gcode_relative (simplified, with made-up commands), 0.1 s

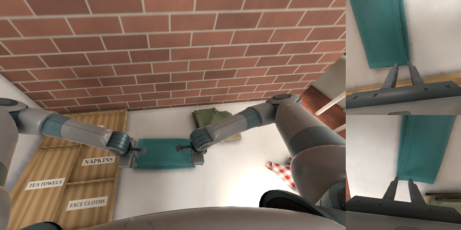R 366 -144 883, 7 -1 -100, 99 -9 7, 36. L 392 170 879, 7 -1 -100, -99 9 -7, 36. Base. Head -7 51. Camera 131 -9 1572, 63 -7 -78, -11 -99 0

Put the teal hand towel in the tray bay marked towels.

T1 G91 G1 X-2.0 Y0.7 Z-8.8 A-0.1 B-1.1 C0.5 S49.2
T2 G91 G1 X-3.3 Y-1.8 Z-8.6 A-0.1 B-1.1 C-0.2 S52.8
